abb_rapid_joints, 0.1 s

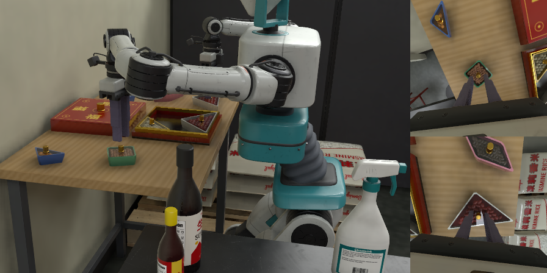R joints 91 97 -84 126 94 -96 40, 303 -420 44, 0 0 -100, -17 -98 0, 32. L joints 102 41 -92 103 -80 93 -128, 449 175 79, 0 0 -100, -17 -99 0, 31. Torso joints 263. Base. Camera 3 1379 562, 16 -92 -36, -98 -18 3
T_ROB_R: MoveAbsJ [91.5,96.6,-84.0,126.0,94.5,-96.1,39.7], vmax, fine, tool0;
T_ROB_R: g_MoveTo 32.0;
T_ROB_L: MoveAbsJ [101.7,41.3,-92.1,103.2,-80.1,93.4,-127.6], vmax, fine, tool0;
T_ROB_L: g_MoveTo 31.0;
Set_torso [262.9];
Set_base [0.0,0.0,0.0];

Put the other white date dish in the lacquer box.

T_ROB_R: MoveAbsJ [91.2,96.9,-84.2,126.3,94.3,-95.6,39.7], vmax, fine, tool0;
